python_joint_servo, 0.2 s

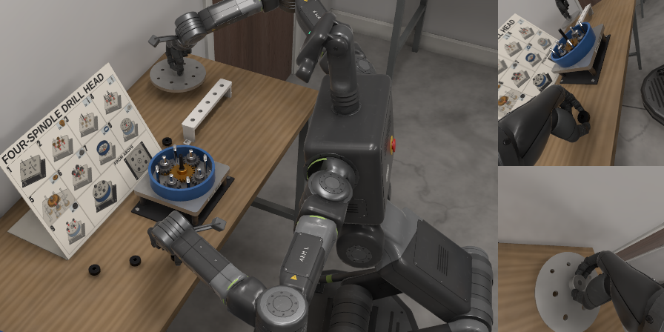R joints 127 49 -123 93 -110 80 -83, 589 -368 78, 0 1 -100, 60 -80 -1, 27, tips 15 27 124, 24 68 125, 6 69 125, -10 43 56, -22 42 51. L joints 112 88 -102 123 108 -57 -30, 387 295 41, 0 0 -100, -50 86 0, 12, tips 15 -28 124, 15 -65 125, 7 -45 63, -10 -42 56, -22 -42 51. Torso joints 183. Camera -45 1357 1391, 17 -71 -68, -97 -23 0
right.servo_j([2.219, 0.852, -2.149, 1.622, -1.913, 1.404, -1.441])
right.gripper.move(0.027)
right.move_thumb(0.015, 0.027, 0.124)
right.move_index(0.024, 0.068, 0.125)
right.move_middle(0.006, 0.069, 0.125)
right.move_ring(-0.010, 0.043, 0.056)
right.move_little(-0.022, 0.042, 0.051)
left.servo_j([1.949, 1.541, -1.781, 2.152, 1.885, -0.990, -0.524])
left.gripper.move(0.012)
left.move_thumb(0.015, -0.028, 0.124)
left.move_index(0.015, -0.065, 0.125)
left.move_middle(0.007, -0.045, 0.063)
left.move_ring(-0.010, -0.042, 0.056)
left.move_little(-0.022, -0.042, 0.051)
torso.move(0.183)

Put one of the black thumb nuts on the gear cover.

right.servo_j([2.267, 0.844, -2.121, 1.619, -1.874, 1.459, -1.474])
right.gripper.move(0.012)
right.move_thumb(0.019, 0.063, 0.109)
right.move_index(0.021, 0.049, 0.118)
right.move_middle(0.006, 0.053, 0.118)
right.move_ring(-0.011, 0.042, 0.056)
right.move_little(-0.021, 0.041, 0.052)
left.servo_j([1.967, 1.533, -1.753, 2.150, 1.902, -1.025, -0.504])
left.gripper.move(0.000)
left.move_thumb(0.016, -0.037, 0.122)
left.move_index(0.016, -0.056, 0.123)
left.move_ring(-0.010, -0.042, 0.057)
left.move_little(-0.021, -0.041, 0.051)
